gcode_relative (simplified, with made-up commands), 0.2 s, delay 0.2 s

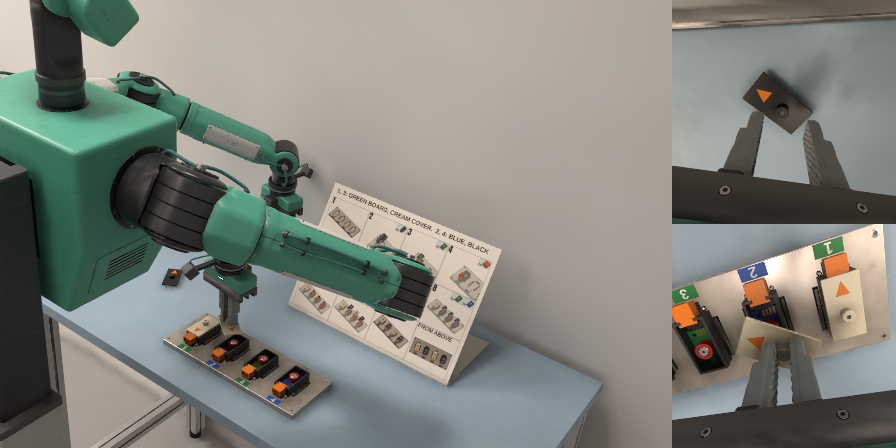R 329 -117 92, 0 0 -100, 11 99 0, 11. L 703 57 59, 0 1 -100, -22 -97 -1, 35. Base. Camera -720 -1057 1126, 72 48 -49, 59 -80 8

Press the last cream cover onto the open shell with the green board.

T1 G91 G1 X-0.1 Y-32.7 Z-3.1 A0.0 B0.1 C-18.6 S0.1
